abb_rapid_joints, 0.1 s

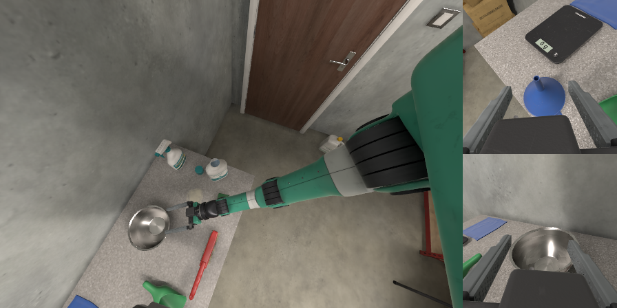R joints -27 13 44 -5 20 19, 462 39 205, 86 46 -22, 41 -88 -25, 80. L joints 47 -4 88 -4 -38 -1, 275 509 165, 46 55 -70, 71 -69 -8, 80. Torso joints 614. Base. Head -75 69. Camera 215 -54 915, 10 -35 -93, -96 -27 0
T_ROB_R: MoveAbsJ [-26.5,13.4,44.0,-5.3,20.1,19.2], vmax, fine, tool0;
T_ROB_R: g_MoveTo 80.0;
T_ROB_L: MoveAbsJ [46.8,-4.3,87.9,-4.2,-38.1,-0.7], vmax, fine, tool0;
T_ROB_L: g_MoveTo 80.0;
Set_torso [613.9];
Set_base [0.0,0.0,0.0];
Set_head [-74.5,68.7];

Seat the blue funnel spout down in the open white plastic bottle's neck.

T_ROB_L: MoveAbsJ [48.8,1.6,78.1,-1.3,-39.7,1.4], vmax, fine, tool0;
Set_base [0.1,0.0,0.0];
Set_head [-74.4,68.7];
